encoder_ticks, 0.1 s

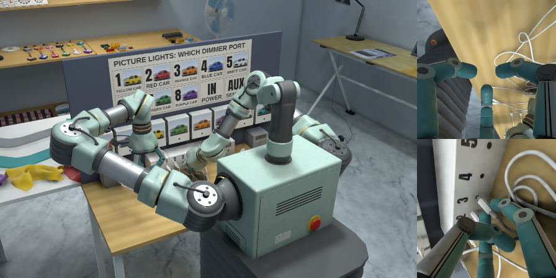R joints 112 3 -145 106 -164 60 140, 620 -44 38, 76 8 -65, -64 29 -71, 19, tips 0 28 102, 14 6 151, -9 3 148. L joints 116 44 -103 113 -105 107 43, 436 204 187, 0 0 -100, 99 17 0, 28, tips 0 22 133, 20 -11 132, -19 -11 133. Torso joints 280. Base. Camera -667 623 924, 76 -45 -47, -51 -86 0
3321,2088,393,3257,178,2730,3643,19,0,28,102,14,6,151,-9,3,148,3372,2545,880,3338,857,3267,2537,28,0,22,133,20,-11,132,-19,-11,133,280,0,0,2048

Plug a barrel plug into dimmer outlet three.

3325,2091,400,3247,222,2697,3607,5,0,28,102,6,4,148,-1,2,144,3371,2545,880,3339,856,3266,2538,28,0,22,133,19,-11,132,-19,-10,132,281,0,0,2048
